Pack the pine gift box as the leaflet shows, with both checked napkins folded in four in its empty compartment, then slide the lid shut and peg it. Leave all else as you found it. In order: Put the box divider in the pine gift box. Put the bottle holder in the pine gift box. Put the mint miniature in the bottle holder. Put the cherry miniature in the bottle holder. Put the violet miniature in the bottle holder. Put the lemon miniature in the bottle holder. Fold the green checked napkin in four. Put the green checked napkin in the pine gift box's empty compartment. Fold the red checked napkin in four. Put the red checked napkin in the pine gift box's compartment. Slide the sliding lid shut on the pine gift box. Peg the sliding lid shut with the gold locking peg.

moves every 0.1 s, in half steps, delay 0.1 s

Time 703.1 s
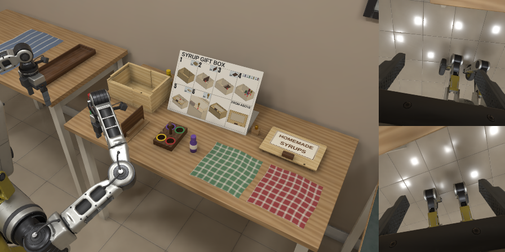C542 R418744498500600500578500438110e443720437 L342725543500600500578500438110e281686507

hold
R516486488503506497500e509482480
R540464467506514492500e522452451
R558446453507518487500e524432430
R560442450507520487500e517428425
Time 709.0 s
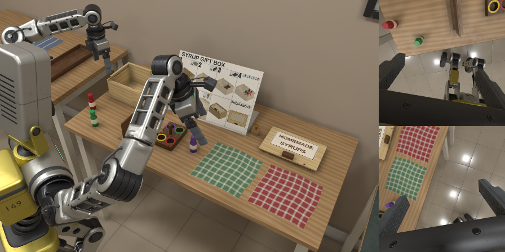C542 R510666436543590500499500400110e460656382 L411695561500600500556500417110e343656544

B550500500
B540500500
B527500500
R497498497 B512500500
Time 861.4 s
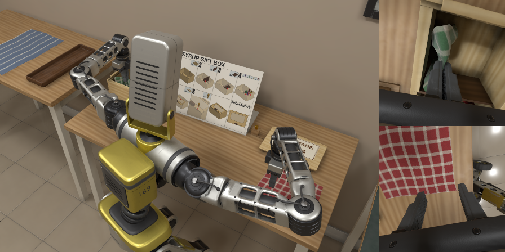C542 R573750456500600501454500411050e571696384 L416758624500600500551500586003e385709559

L510516516
L507516516501500499500
L510514516503500497500
L510514516
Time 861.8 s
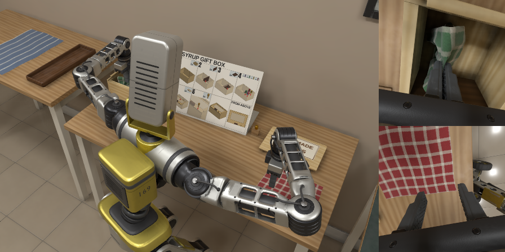C542 R573750456500600501454501411050e571696384 L418761627501600501551498586003e387709561

L508514514504500499500
L508516514504498499500
L510516516506500497500
L511516517
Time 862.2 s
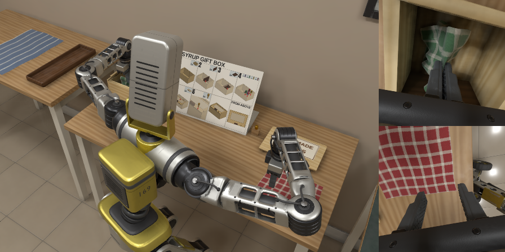C542 R573750456500600501454501411050e571696384 L420765630502600504551495586003e389710562

L511516517503500497500
L510518516503498497500
L510518516506498497500
L510516516506500497500
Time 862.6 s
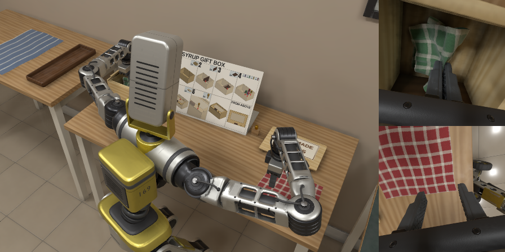C542 R573750456500600501454500411050e571696384 L422768634504600507551492586003e392711564

L511514517506500497500e510498507
L511516520506500497500
L511516520507500496500
L510516516507500496500
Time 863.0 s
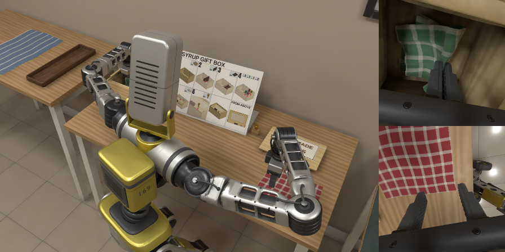C542 R573750456500600501454501411050e571695384 L424772638506599511550487585003e394711565

L511514517507500496500
L511516517507500496500
L511512520506500497500
L509508519504500496500
